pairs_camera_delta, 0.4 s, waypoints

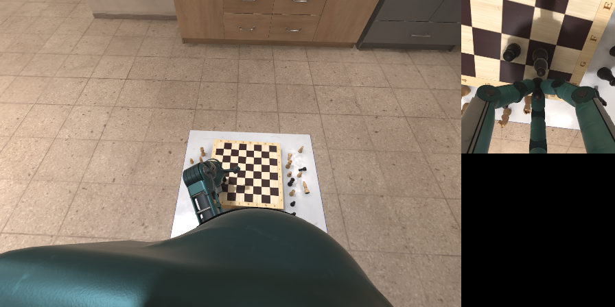R -69 129 843, 0 51 86, -38 79 -47, 7, tips 0 -14 152, 11 6 153, -8 5 153. Camera 1264, 0 -51 -86

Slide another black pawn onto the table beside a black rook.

position x=-48 y=+39 z=-26 rotation rx=-0.1 ry=+2.8 rz=+4.5 grip=-7 thumb thumb_x=+0 thumb_y=+9 thumb_z=-3 index index_x=-11 index_y=-7 index_z=-6 middle middle_x=+7 middle_y=-4 middle_z=-5
